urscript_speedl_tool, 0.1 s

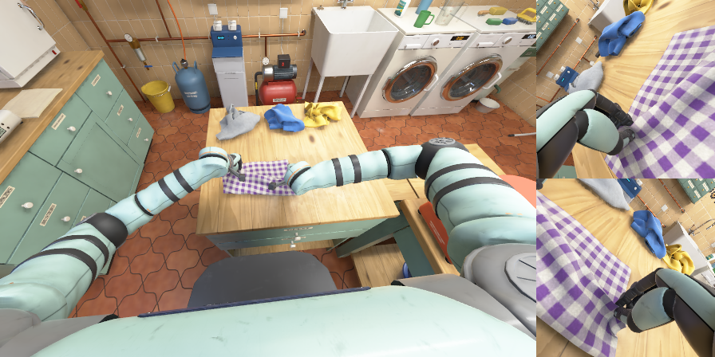R 85 573 347, 0 100 0, 7 0 100, 0, tips 13 38 102, 17 48 105, 3 43 103. L -115 570 389, 0 100 0, -21 0 -98, 0, tips 11 -39 101, 18 -46 104, 4 -48 104. Base. Head -6 54. Camera 1424, 1 85 53, 100 -1 0

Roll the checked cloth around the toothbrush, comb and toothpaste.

speedl(in_tool([-0.003, -0.025, -0.043, 0.01, 0.01, -0.09]), a=5) # right
rq_move(255) # right
set_thumb([0.000, 0.000, 0.000]) # right
set_index([0.000, 0.000, 0.000]) # right
set_middle([0.000, 0.000, 0.000]) # right
speedl(in_tool([-0.004, 0.035, -0.047, 0.00, 0.00, -0.17]), a=5) # left
rq_move(255) # left
set_thumb([0.006, -0.012, -0.009]) # left
set_index([0.005, 0.018, -0.009]) # left
set_middle([-0.004, 0.012, -0.002]) # left
set_base([0.000, 0.000, 0.00])
set_head([0.00, 0.00])
